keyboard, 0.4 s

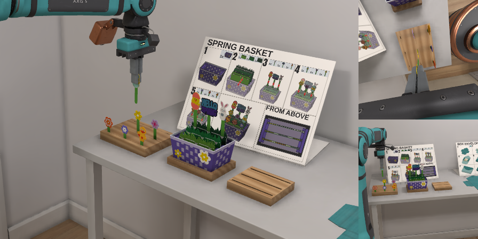R -106 544 1607, 0 100 0, -64 0 -77, 1. Camera 735, 1 38 92, 100 -3 0

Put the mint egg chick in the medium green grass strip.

> d75 s65 x1
